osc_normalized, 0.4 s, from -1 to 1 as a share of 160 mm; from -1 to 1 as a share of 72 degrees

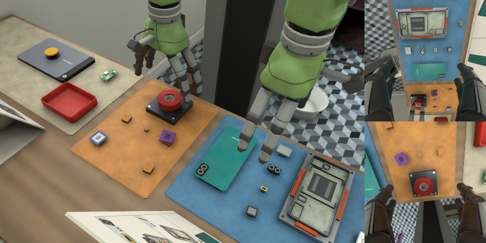R 336 -90 87, 0 0 -100, -30 -95 0, 126, tips 18 -73 147, 18 73 147, -18 74 147, -18 -74 146. L 429 151 143, 0 0 -100, 97 -26 0, 126, tips 18 74 147, 18 -74 147, -18 -74 147, -18 74 147. Camera 791 128 497, -63 -25 -74, -38 93 1

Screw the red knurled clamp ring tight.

[-0.003, -0.197, 0.207, 0.000, 0.000, 0.000, -1.00, 0.000, 0.000, 0.000, 0.000, 0.000, 0.000, 0.000, 0.000, 0.000, 0.000, 0.000, 0.000, 0.000, 0.000, 0.000, 0.000, 0.000, 0.000, -1.00, 0.000, 0.000, 0.000, 0.000, 0.000, 0.000, 0.000, 0.000, 0.000, 0.000, 0.000, 0.000]
